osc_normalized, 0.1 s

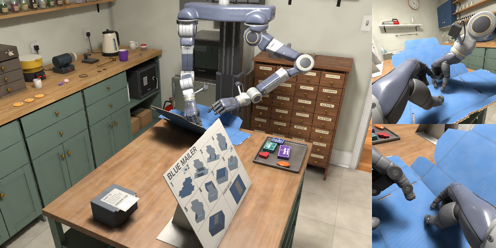R 424 45 898, -13 33 -94, 95 32 -2, 11, tips 18 25 126, 16 59 126, 7 44 74, -10 40 66, -21 39 59. L 356 94 962, 20 -69 -69, -85 23 -48, 31, tips 15 -15 125, 15 -78 126, 6 -44 74, -10 -40 66, -22 -39 60. Base. Camera 1812 741 1685, -78 -44 -45, -48 88 -2

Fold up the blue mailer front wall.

[0.000, 0.000, 0.000, 0.000, 0.000, 0.000, 0.74, -0.001, 0.008, -0.001, 0.000, 0.000, 0.000, 0.000, 0.000, 0.000, 0.000, 0.000, 0.000, 0.000, 0.000, 0.000, -0.092, 0.024, 0.077, -0.008, -0.069, -0.028, 0.31, 0.000, 0.000, 0.000, 0.000, 0.000, 0.000, 0.000, 0.000, 0.000, 0.000, 0.000, 0.000, 0.000, 0.000, 0.000, 0.000, 0.000, 0.000]
